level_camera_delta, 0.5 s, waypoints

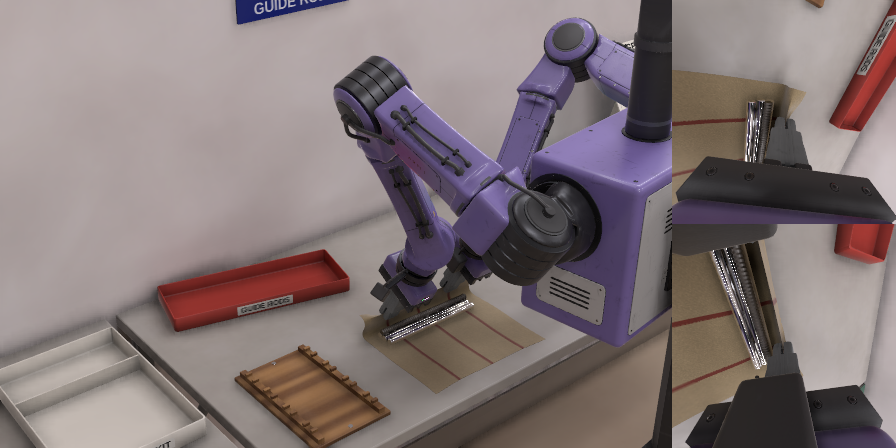R 194 964 1601, -30 86 41, -51 -50 69, 2. L 78 966 1515, -30 87 40, -51 -49 70, 2. Base. Camera 1815, -1 46 89, 100 2 0

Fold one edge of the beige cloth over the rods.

R516508479527500520503 L515507480527500520503 B500500500
